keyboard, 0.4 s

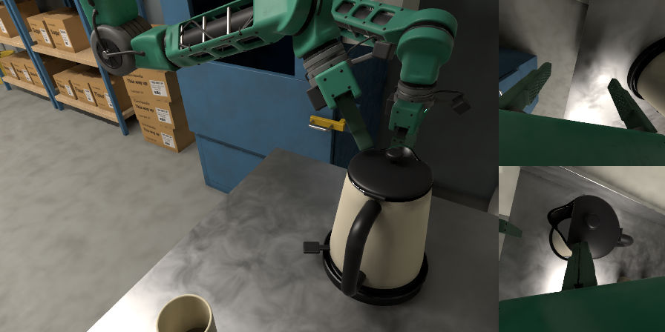R 156 336 450, 39 80 -46, -18 -42 -89, 0. L 279 469 605, 0 100 0, -57 0 -82, 104. Camera 1442, -6 61 79, 100 9 0

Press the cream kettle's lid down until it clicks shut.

R> a25 r46 w24 z39
